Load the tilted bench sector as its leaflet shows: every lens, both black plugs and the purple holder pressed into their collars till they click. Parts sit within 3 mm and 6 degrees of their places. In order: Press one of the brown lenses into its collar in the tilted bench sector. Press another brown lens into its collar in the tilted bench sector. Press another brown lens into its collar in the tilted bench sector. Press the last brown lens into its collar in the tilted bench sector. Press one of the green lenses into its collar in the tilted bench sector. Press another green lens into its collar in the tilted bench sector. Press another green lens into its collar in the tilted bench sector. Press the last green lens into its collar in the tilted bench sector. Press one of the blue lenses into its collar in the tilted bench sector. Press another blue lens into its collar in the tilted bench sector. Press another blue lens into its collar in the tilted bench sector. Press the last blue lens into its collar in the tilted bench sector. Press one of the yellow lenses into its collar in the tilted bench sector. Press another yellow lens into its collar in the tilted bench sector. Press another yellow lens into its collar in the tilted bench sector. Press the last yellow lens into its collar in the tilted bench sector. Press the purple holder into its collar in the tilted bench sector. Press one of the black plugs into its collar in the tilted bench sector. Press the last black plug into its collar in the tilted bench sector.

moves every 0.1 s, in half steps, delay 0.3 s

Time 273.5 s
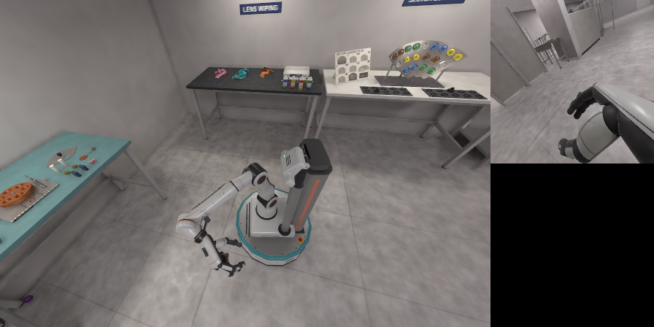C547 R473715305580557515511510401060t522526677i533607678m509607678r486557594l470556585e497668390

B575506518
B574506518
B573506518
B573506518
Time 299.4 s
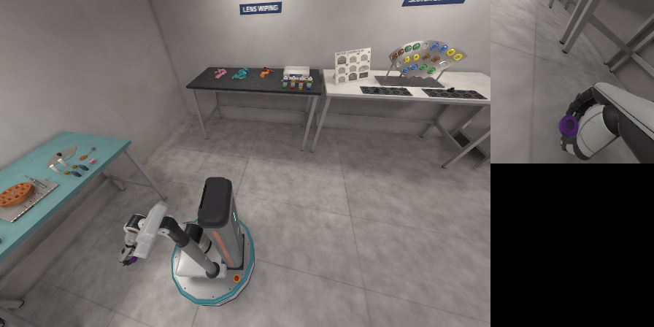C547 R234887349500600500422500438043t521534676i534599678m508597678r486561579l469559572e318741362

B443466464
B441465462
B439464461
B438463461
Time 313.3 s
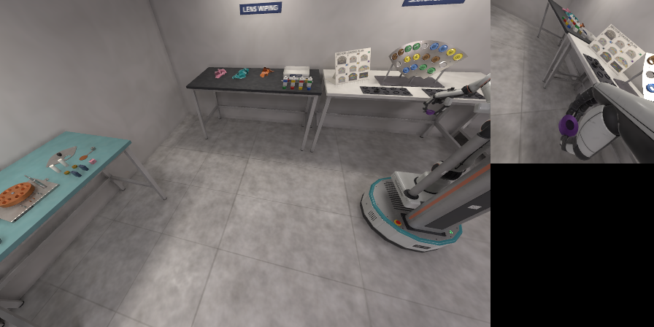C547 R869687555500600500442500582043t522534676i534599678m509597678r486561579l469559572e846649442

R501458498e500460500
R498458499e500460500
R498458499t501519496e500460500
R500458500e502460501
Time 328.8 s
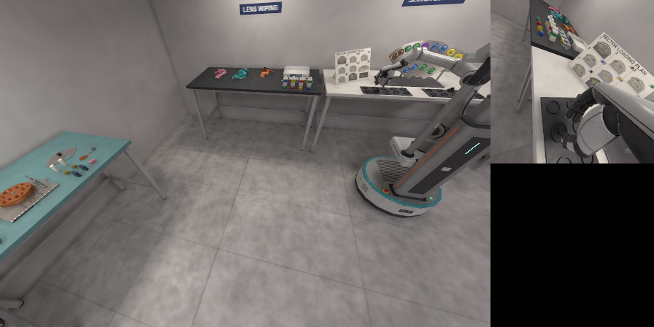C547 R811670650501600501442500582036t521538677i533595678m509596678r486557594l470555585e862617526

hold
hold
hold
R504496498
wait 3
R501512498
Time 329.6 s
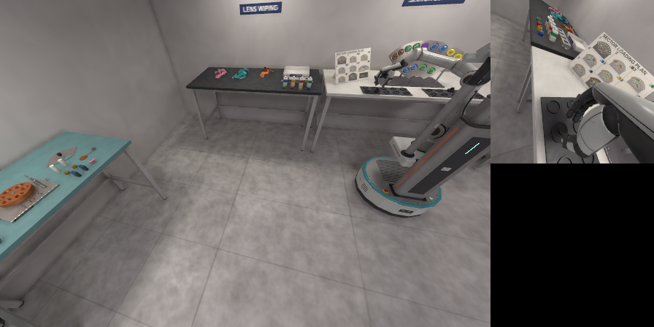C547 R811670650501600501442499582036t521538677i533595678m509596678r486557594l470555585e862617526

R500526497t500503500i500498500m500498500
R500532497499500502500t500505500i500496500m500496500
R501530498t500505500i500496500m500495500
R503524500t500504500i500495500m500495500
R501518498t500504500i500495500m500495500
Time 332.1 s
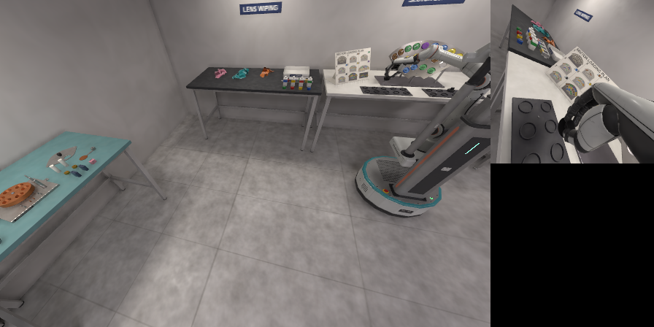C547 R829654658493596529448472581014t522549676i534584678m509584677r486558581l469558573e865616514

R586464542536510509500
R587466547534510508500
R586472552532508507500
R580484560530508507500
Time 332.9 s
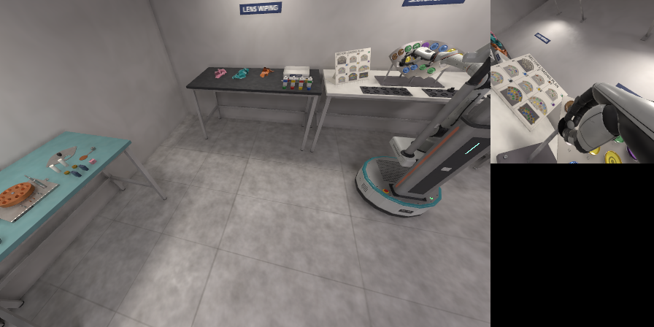C547 R867635681488567573463429560013t522549676i534584678m509584677r486560580l469559572e867617518

hold
R497498498502500501500
R498498499
R500500500
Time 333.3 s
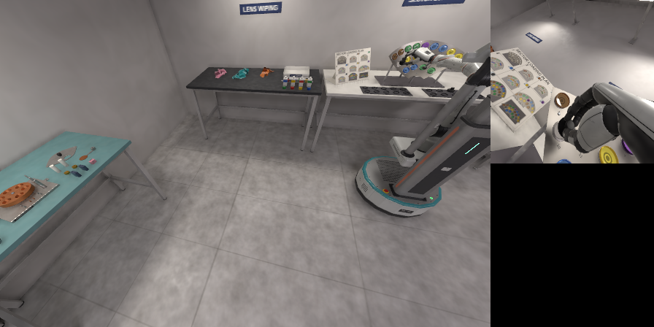C547 R872637689489563577465425556013t522549676i534584678m509584677r486560580l469559572e868617523

R499504504
R498510509
R498512513
R498510513
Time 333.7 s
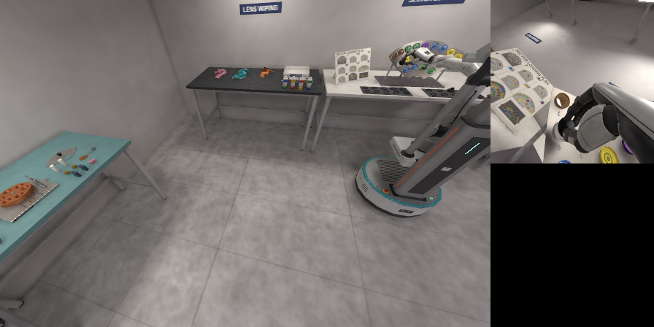C547 R871637690488562578465424555013t522549676i534584678m509584677r486560580l469559572e868617524

R499508512
R500508510
R500506507
R498504506
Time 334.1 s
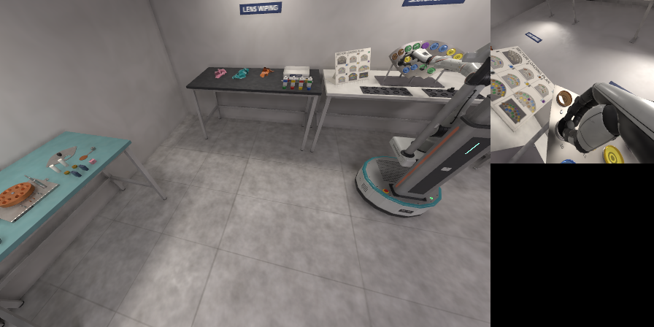C547 R871640692488562577465424555013t522549676i534584678m509584677r486560580l469559572e869618526

R499504504
hold
hold
R499502502t501512497i499494498m500496498
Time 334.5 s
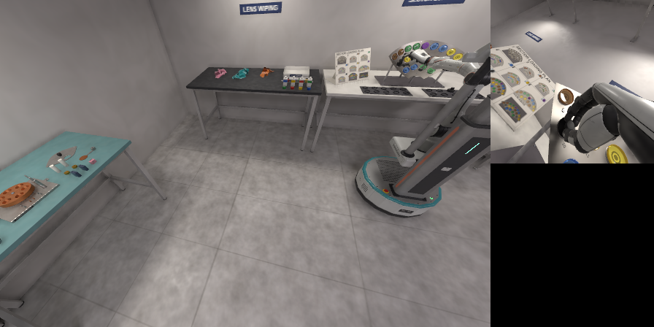C547 R871641694488562578465424555013t522549676i534584678m509583677r486560580l469559572e869618528

R500500500t500499500i500499500m500499500
Ri500501500m500501500
Rt500499500i500502500m500502500
Rt500499500i500503500m500503500
Rt500498500i500503500m500503500
Rt500497500i500503500m500503500
R501498496t500497500
R504486481499502502500t500491500i500509500m500506500r500497504l500499502
R514472461496506502500t500493500m500506500r500498509l501497507
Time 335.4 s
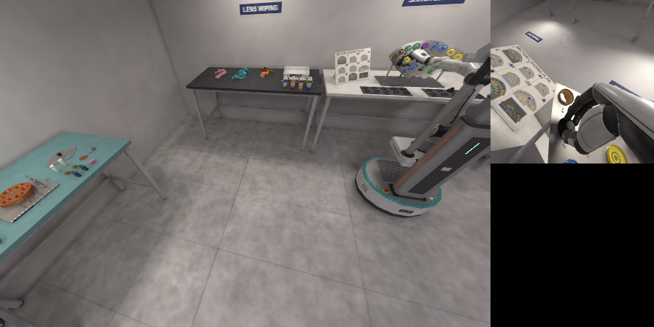C547 R871641694488562578465424555020t522546676i534587678m509587677r486560580l469559572e869618528

R532464439492512504500t500496500i500505500r500500507l501498505
R552468427487518508500m500502501r500500504l502497505
R569480427483524510500m500501501r500500503l501498504
R578490431478528509500
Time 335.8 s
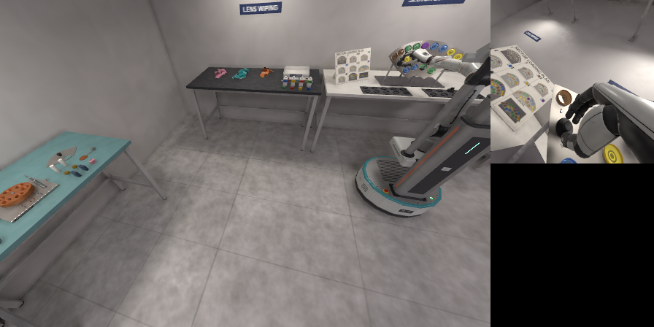C547 R873638689490563577468425558036t521538676i534595677m509594677r486558586l469557577e867617521

R580500440478528509500r500500503l500500503
R580504445478528509500r500500503
R581508448477530511500r500500503l500501502
R580510450476532509500r500499502
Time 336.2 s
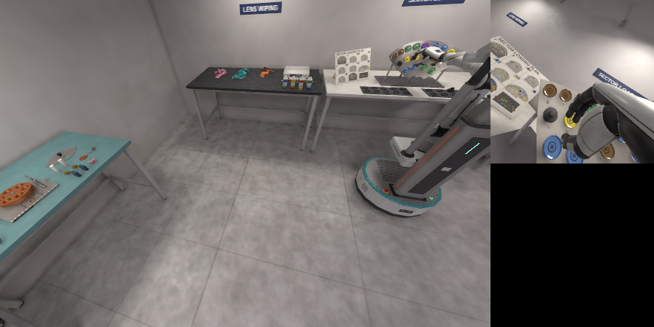C547 R886635675497571570483430570036t521538676i534595678m509595678r486558590l470554582e864616511

R577512453477530508500
R577514457477530508500
R577516460477530511500
R578518458477530511500
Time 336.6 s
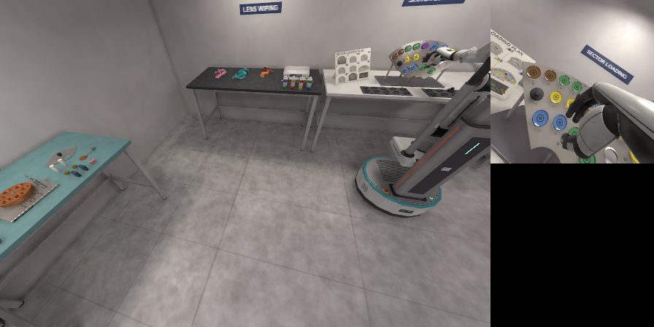C547 R904637663504581558505441581036t521538676i534595678m509595678r486557593l470555584e862617505

R577520460477530508500
R579522461477530508500
R580526462476530509500
R581530461476530509500
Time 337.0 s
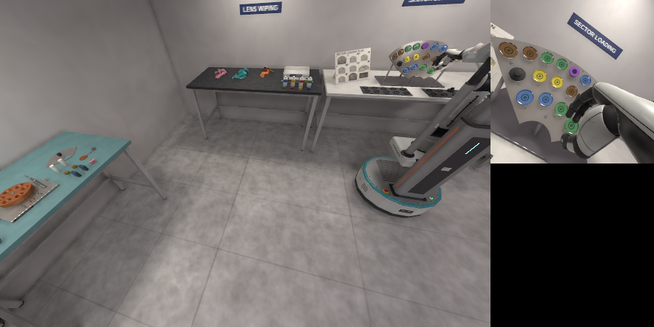C547 R920641653508590544527456586036t521538676i534595678m509595678r486557594l470555584e862617507

R584534460477530508500
R583536462478530509500
R584542460478530509500
R586550462478528509500
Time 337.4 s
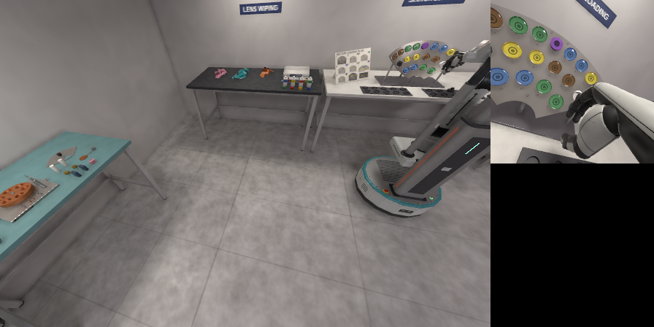C547 R938647644508596527549473583036t521538676i534595678m509595678r486557594l470555584e865616513

R581558465478526509500
R570564470481522506500
R544558481488514503500
R520546490492508501500
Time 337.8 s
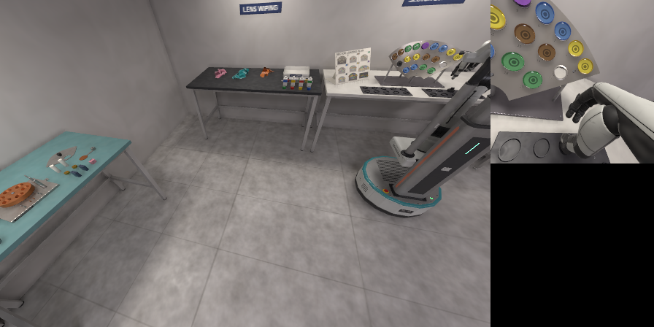C547 R956656635504599511568489573036t521538676i534595678m509595678r486557594l470555584e872617521

R506526495496504499500
R501508498
hold
hold
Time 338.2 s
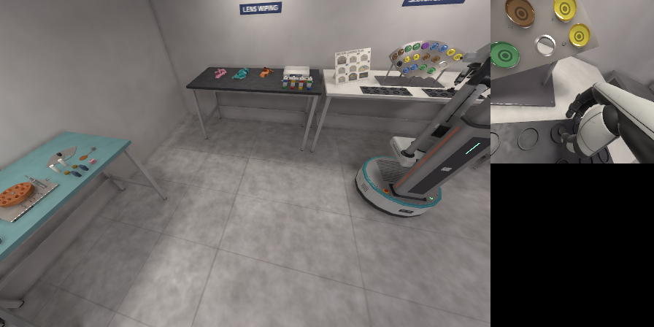C547 R966669630500600501576499565036t521538676i534595678m509595678r486557594l470555584e877618526

R498498499
hold
R497498500
R496498499
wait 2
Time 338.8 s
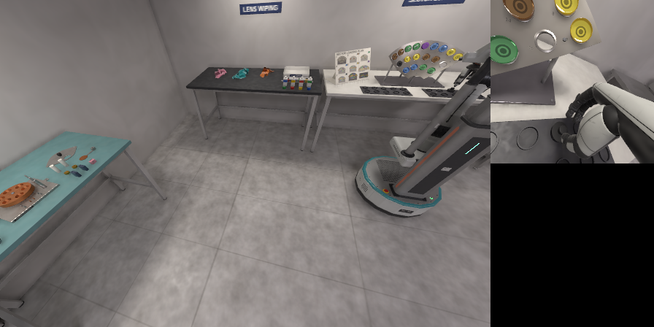C547 R966670630501600500576499565036t521538676i534595678m509595678r486557594l470555584e877618526

hold
R498512499
R498526499t500501501i500499501m500497500
R500532500t500503501i500497501m500495500
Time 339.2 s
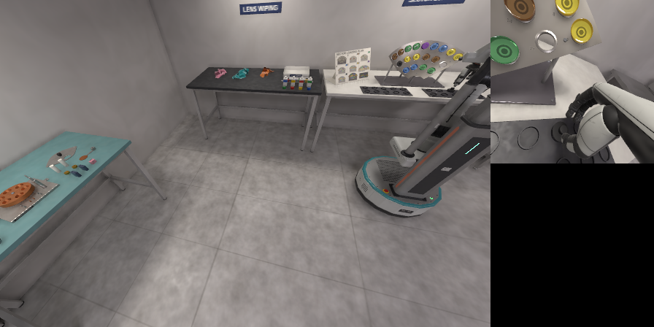C547 R966670630501600500576499565036t521538676i534595678m509595678r486557594l470555584e877618526

R500530497t500504500i500495500m500495500
R500524497t500506500i500493500m500495500
R498516499t500505500i500494500m500495500
R498508499t500504500i500494500m500495500
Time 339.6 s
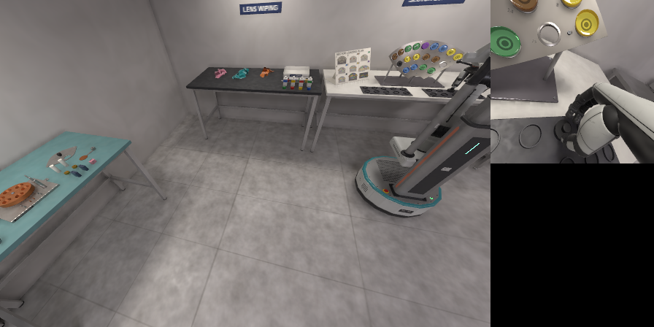C547 R966675630501600500576499565032t521539677i534594679m509591678r486557594l470555584e877618526

Rt500505500i500493500m500495500
Rt500505500i500494500m500495500
Rt500500499i499498500m500498500
Rt501510497i498495498m500496498r500500498l501500499
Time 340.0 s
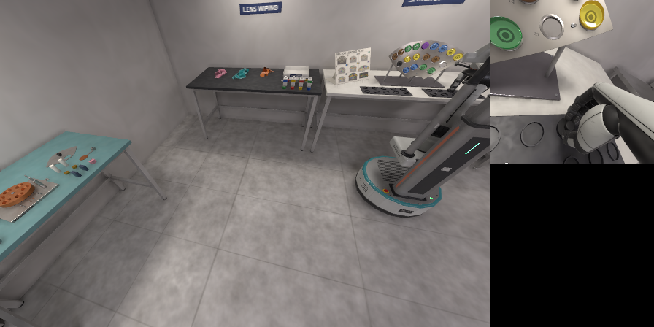C547 R966679630501600500576499565018t522546677i534585679m509585678r486557594l470555584e876618526

Rt502520494i498491497m500492496r500500496l501501496
Rt502527491i498487495m499489494r500500496
Rt502525491r500500496l501501496
R500494500t502525492i497486495m499488495r500500496l501501497
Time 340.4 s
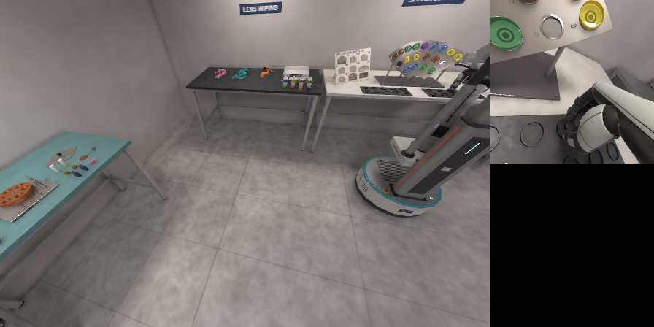C547 R966679630501600500576499565015t522546677i533583679m509583678r486557593l470555583e876618526

R497478500501500498500r500500496l500501497
R493456502506502495500r500501496l500501497
R484436511516506492500m500489495r500501496l500501497
R476426522524510488500
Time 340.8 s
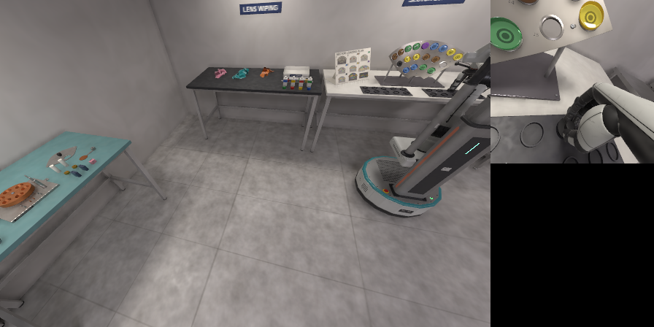C547 R966678630501600500576499565013t522548676i534583678m508582678r486557587l470557578e876618526

R471430529529512484500r499501497l500501497
R469440532530512483500
R470448530528512483500r499502498
R471452533529512484500
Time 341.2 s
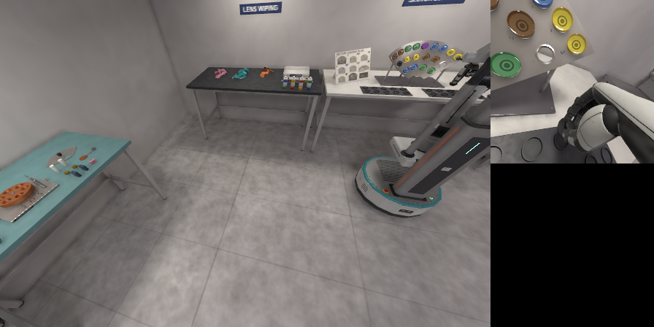C547 R962662635510598517580482558013t522548676i534583679m509582678r486558582l470558574e870617519

R472454534529510484500
R472458534528510483500r500502498
R472462534526510485500
R473464537527510487500
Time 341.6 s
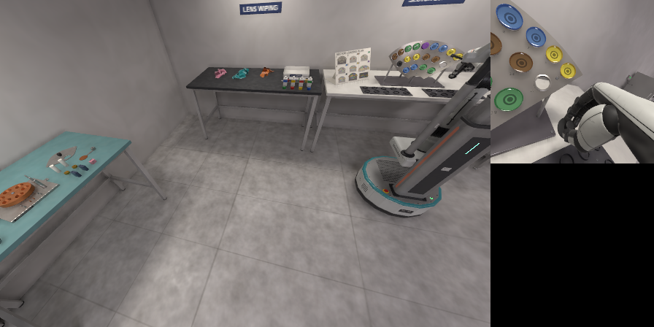C547 R956651644525590536581461544013t522548676i534583678m509582678r486559581l469559573e865616513

R473462543528512486500
R473464550529512484500
R474468558528510486500
R478472563525510486500
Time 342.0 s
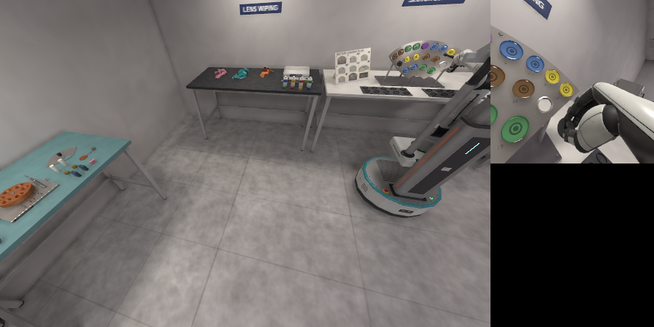C547 R952643651536580549579446530013t522548676i534583678m509582678r486561579l469559573e865616511

R491488556518508489500
R505504541512504494500
R509506522
R505502504503500500500
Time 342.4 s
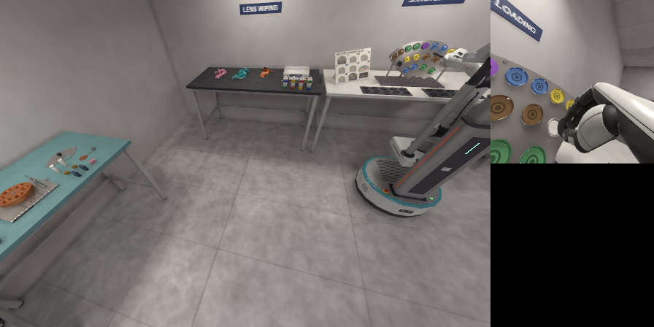C547 R947636666549564559573433512013t522548676i534583678m509582678r486561579l469559573e867617520

hold
hold
hold
hold
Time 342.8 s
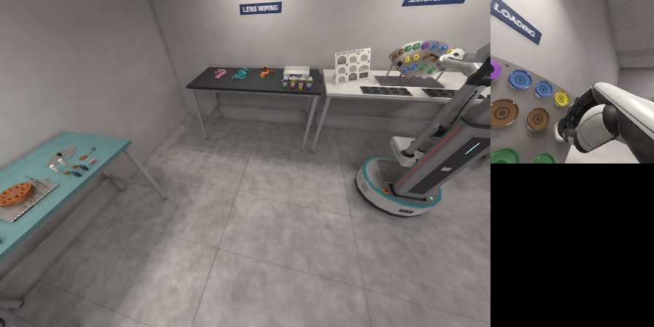C547 R948636669549562561573432510013t522548676i534583678m509582678r486561579l469559573e868617523

R501498498
R502498497
R502500497
hold
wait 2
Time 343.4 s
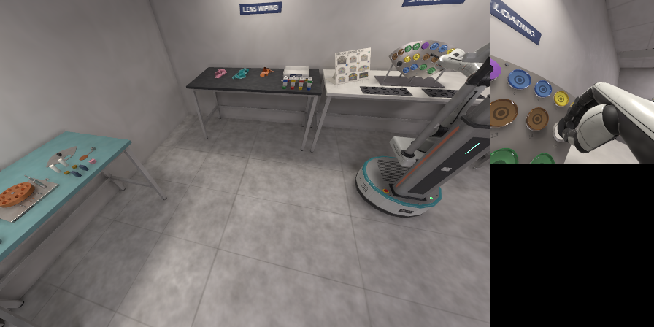C547 R948637669549562561573432510013t522548676i534583678m509582678r486561579l469559573e868617523

R505504504
R508510509
R509512512
R509510512t500522493i498487496m499491496l500501499
R508508509t500517495i498489497m500493497
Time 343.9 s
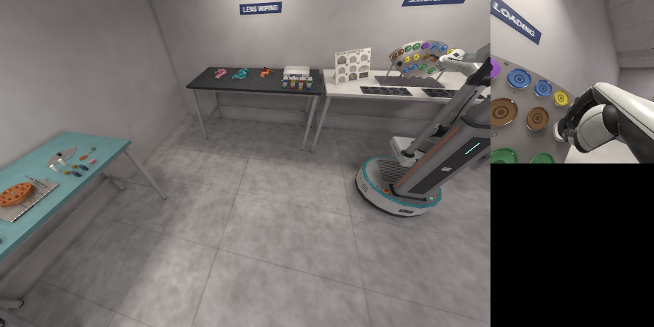C547 R949638670549562561573432510013t522548676i534583678m509582678r486561579l469559573e868617523

R508508506
R506506505i498490496
R506506505
Rt501519494i498490496m499492496
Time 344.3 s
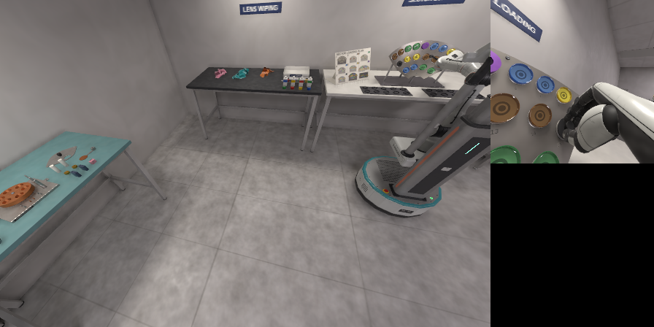C547 R951640672549562561573432510013t521548677i534582679m509582678r486561579l469560572e869618527

R503504502t501522493i497489496m499491496
Rt502524492i497488496m499490496
Rt502525491i497487495m500489495
Rt502519494i498490497m500492497
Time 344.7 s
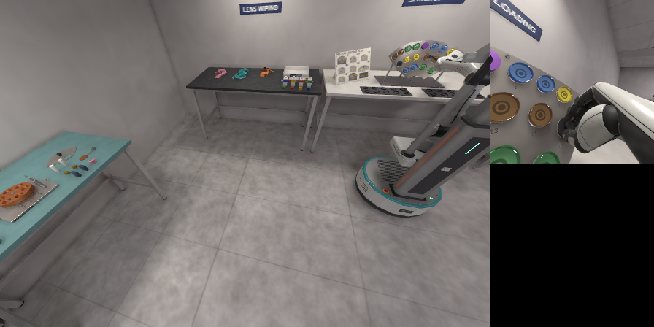C547 R951641673549562561573432510015t521547677i534583678m508582678r486561579l469560572e870618528

R503502500t501506498i499497499m500497499
R501500498t500499500i500501500m500501500
Rt500499500i500501500m500501500
Rt500499500i500502500m500502500
Rt500498500i500502500m500503500
Rt500495500i500508500m500507500r500499502l500499502
Ri500509500m500507500l501496504
Rt501498500i500508500m500504500r500499507l500498506
R498496496t501499500i499507500m500503500r500498505l502497505
R491488488t501494500i499511500m500507500r500498509l501499507
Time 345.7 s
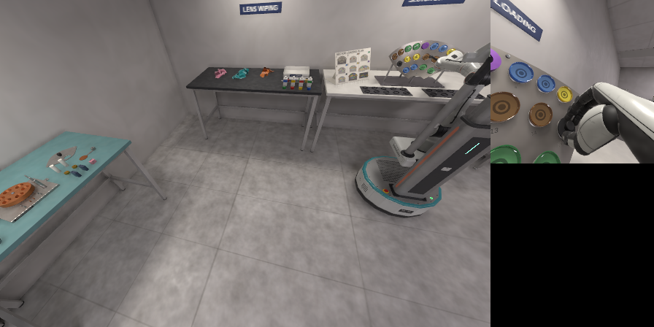C547 R951641673549562561573432510025t521542677i534587678m508588678r486560580l468559573e870618528

R482474477t500497500i500503500m500504500l501499506
R470460463t500493500i501504500m500507500r500499506
R461450451t500496500i501500500m500503500l501500502
R456442442t500491500i500506500m500508500r500500502
